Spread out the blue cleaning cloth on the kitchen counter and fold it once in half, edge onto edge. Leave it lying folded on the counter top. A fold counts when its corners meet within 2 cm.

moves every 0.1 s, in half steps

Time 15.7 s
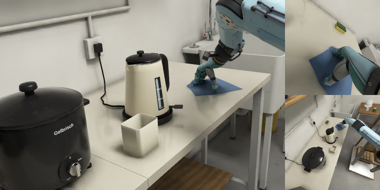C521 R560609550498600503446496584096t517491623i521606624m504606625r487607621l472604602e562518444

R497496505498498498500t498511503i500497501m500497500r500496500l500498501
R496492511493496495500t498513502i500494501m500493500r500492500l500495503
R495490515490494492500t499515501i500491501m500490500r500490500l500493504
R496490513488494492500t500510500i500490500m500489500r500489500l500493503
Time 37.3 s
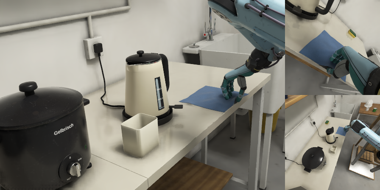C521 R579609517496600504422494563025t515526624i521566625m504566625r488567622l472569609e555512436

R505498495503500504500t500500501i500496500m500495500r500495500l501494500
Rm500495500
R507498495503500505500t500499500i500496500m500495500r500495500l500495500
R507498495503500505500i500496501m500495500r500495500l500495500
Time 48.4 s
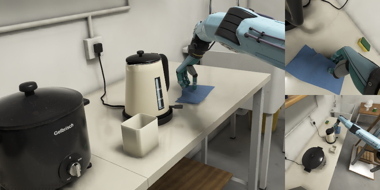C521 R542607547520597488416523549026t515525624i521566626m504565626r487567622l471569610e562534449

R500492500506500509500m500507500r501506499l502506499e490492492
R498490500506500511500i500502499m500505500r500504500e493488493
R500492500506500511500
R498492502506500511500
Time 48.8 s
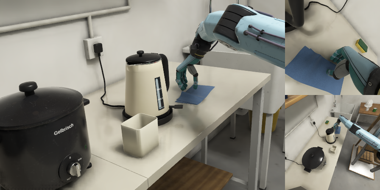C521 R542606547515599492415517549036t515521624i521572625m504572625r487573622l473575609e561532448

R500492500506500509500
R500494500
hold
hold
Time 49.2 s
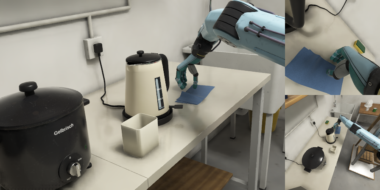C521 R541606548511599494414512550037t515521624i521572625m504572625r487573622l473575609e561530448

hold
R484494489503504505500
R467492478506506509500
R451490467507508513500
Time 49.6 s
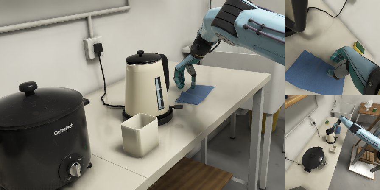C521 R538605546508600496415509551037t515521624i521572625m504572625r487573622l473575609e559528446

R450490463509508513500
R456494466509506515500
R467500468509504515500
R478506472506502511500
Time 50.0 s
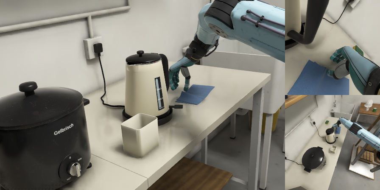C521 R531605541500600500416500554037t515521624i521572625m504572625r487573622l473575609e554522440

R487510476504500507500e484490481
R490512482503500504500
R495514487
R496514489
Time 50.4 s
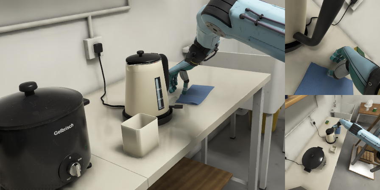C521 R529607538498600502416497554037t515521624i521572625m504572625r487573622l473575609e551521437

R496512489
R496508491
hold
hold
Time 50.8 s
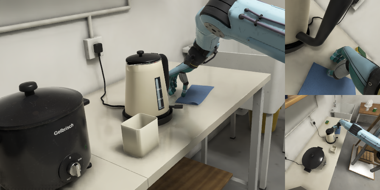C521 R528609537498600502416497554037t514521624i521572625m504572625r487573622l473575609e550521436

Rt501501500
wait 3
R504476501500500502500t501498500i500502500m500502500r500502500l500502500
R504454501t501494500i500506500m500506500r500506500l500505500
R512432500t501490500i500509500m500509500r500509500l500508500
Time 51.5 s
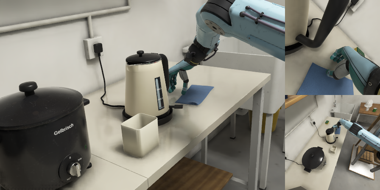C521 R528605537497600502416496554043t515518624i521576625m504576625r487576622l473579609e551520436

R521426494500502502500t500489500i500511500m500510500r500510500l500509500
R545426481503504504500t500491500i500509500m500509500r500509500l500508500e507442474
R569426470503506505500
R588428460505508505500
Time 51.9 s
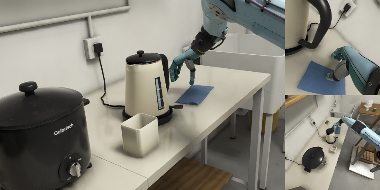C521 R536593534495600504418494556063t515508624i521586625m504586625r487586622l473588609e552510432

R597430456505508507500l500501500
R601434453504508507500
R603434453504508507500e532424467
R603434453503508505500
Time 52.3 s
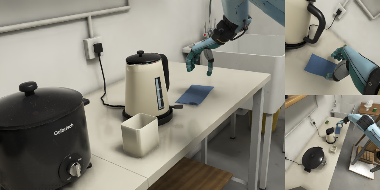C521 R551582527491599507421489560064t515507624i521586625m504586625r487587622l472589609e557497427

R595438456503508505500
R569454468503506504500
R541474482
hold
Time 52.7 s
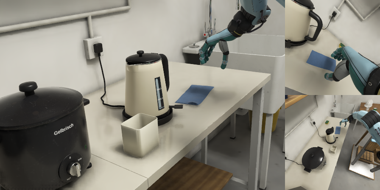C521 R562576522489599509423486562064t515507624i521586625m504586625r487587622l472589609e562488423

hold
hold
hold
hold
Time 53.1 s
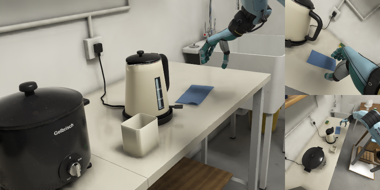C521 R562575522490599509423486562064t515507624i521586625m504586625r487587622l472589609e562488423

hold
hold
hold
hold
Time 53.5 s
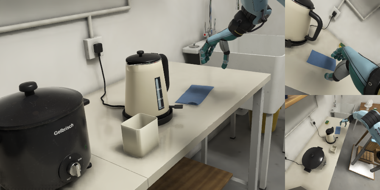C521 R562575522490599509423486562064t515507624i521586625m504586625r487587622l472589609e562488423

done
